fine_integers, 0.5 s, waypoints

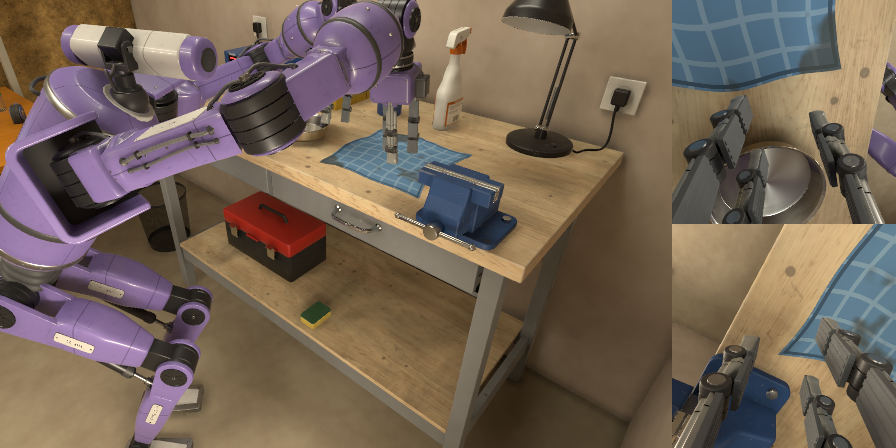R 691 -58 1015, 8 2 -100, 44 90 5, 44. L 570 214 993, -9 -18 -98, -50 -84 20, 46. Camera 517 -917 1397, 5 83 -55, 100 -6 0
69113,-5761,101541,6908,29884,529,4427,57003,21434,99295,28393,-7854,-593,4626

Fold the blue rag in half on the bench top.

72845,-2810,98046,11064,29363,57,4426,57827,12395,97735,29343,-11073,34,4626
